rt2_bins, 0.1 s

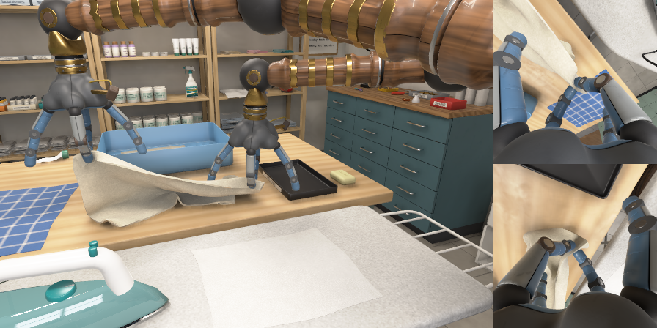R 713 350 64, 4 3 -100, -89 45 -2, 2, tips 0 -12 177, 115 0 177, -1 9 175, -116 0 177. L 721 741 189, 0 0 -100, -100 0 0, 1, tips 0 10 176, 116 0 177, -3 -10 176, -116 0 177. Camera -67 622 424, 89 -29 -35, -32 -95 -2

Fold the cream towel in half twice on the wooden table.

0 128 127 143 127 128 137 255 128 128 128 128 128 128 128 128 128 128 128 128 125 130 139 128 128 128 255 128 128 128 128 128 128 128 128 128 128 128 128
